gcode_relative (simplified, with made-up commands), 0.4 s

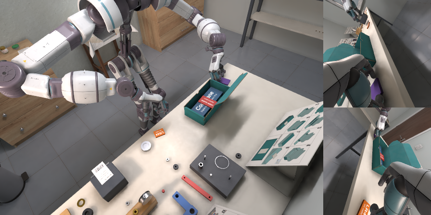R 475 -303 92, 37 -20 -91, 47 88 0, 37, tips 23 19 142, 23 98 144, 9 54 93. L 570 209 10, 53 5 -85, -10 99 0, 33, tips 23 -21 138, 24 -96 140, 9 -54 90. Base. Camera 946 -709 907, -47 44 -77, 76 64 -10

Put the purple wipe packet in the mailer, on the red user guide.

T2 G91 G1 X8.9 Y1.9 Z2.1 A0.0 B0.0 C0.0 S33.1
